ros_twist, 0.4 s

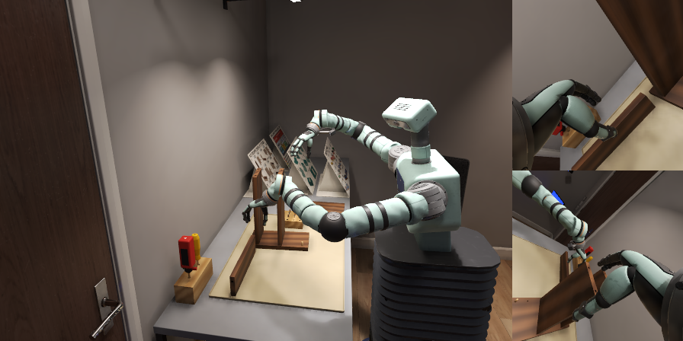R 499 -138 393, 19 26 -95, 54 78 32, 81, tips 13 -11 103, 18 89 104, 3 89 106. L 652 113 192, 11 -3 -99, -99 13 -11, 54, tips 13 -5 105, 18 -70 105, 4 -73 105. Base. Camera 349 1390 821, 21 -93 -31, -98 -21 -4

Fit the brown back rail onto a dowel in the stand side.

right_twist: {linear: {x: -0.122, y: -0.023, z: 0.000}, angular: {x: -0.01, y: 0.00, z: 0.50}}
right_gripper: {position: 0.081}
right_thumb: {thumb_x: 0.000, thumb_y: 0.000, thumb_z: 0.000}
right_index: {index_x: 0.000, index_y: 0.000, index_z: 0.000}
right_middle: {middle_x: 0.000, middle_y: 0.000, middle_z: 0.000}
left_twist: {linear: {x: 0.074, y: 0.136, z: -0.156}, angular: {x: 0.04, y: 0.22, z: 0.24}}
left_gripper: {position: 0.044}
left_thumb: {thumb_x: 0.001, thumb_y: -0.019, thumb_z: -0.001}
left_index: {index_x: 0.000, index_y: 0.015, index_z: -0.001}
left_middle: {middle_x: 0.000, middle_y: 0.010, middle_z: -0.001}
cmd_vel: {linear: {x: 0.000, y: 0.000}, angular: {z: 0.000}}
